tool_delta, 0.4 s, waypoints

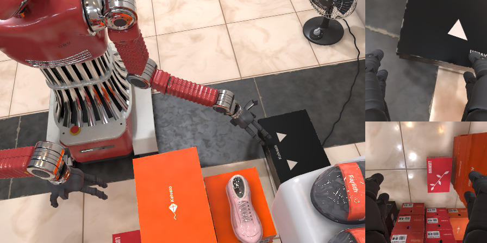R -405 979 380, 0 100 0, 99 0 13, 126, tips 18 -74 147, 18 74 147, -18 74 147, -18 -74 147. L 187 1312 773, 60 80 -8, 30 -31 -90, 126, tips 18 74 147, 18 -74 147, -18 -74 147, -18 74 147. Camera 1432, -8 84 53, 100 10 0

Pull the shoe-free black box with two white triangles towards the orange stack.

L547489512485484522500t500500500i500501500m500500500r500499500
